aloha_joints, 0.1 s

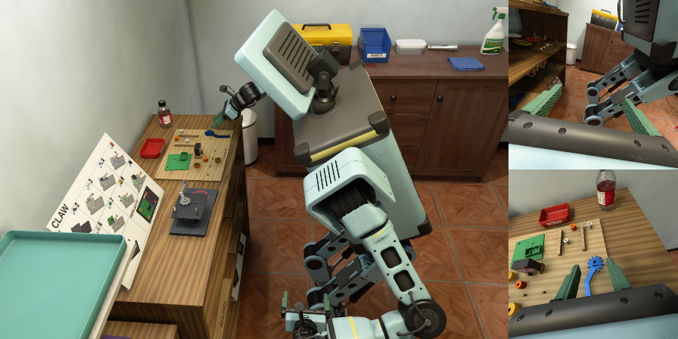R joints 133 93 -121 125 -139 43 57, 501 -453 920, 75 -3 -66, -5 -100 0, 47. L joints -16 32 20 109 -70 96 -107, 166 287 753, -8 -96 -27, -100 8 1, 110. Torso joints 405. Base. Camera 260 990 1839, 5 -77 -63, -100 -2 -4
[-0.277, 0.563, 0.350, 1.905, -1.213, 1.673, -1.873, 1.00, 2.314, 1.620, -2.106, 2.179, -2.435, 0.749, 1.000, 0.43, 0.405, 0.000, 0.000, 0.000]

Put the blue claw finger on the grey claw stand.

[-0.277, 0.563, 0.350, 1.905, -1.213, 1.673, -1.873, 1.00, 2.312, 1.617, -2.108, 2.179, -2.442, 0.750, 1.009, 0.43, 0.405, 0.000, 0.000, 0.000]
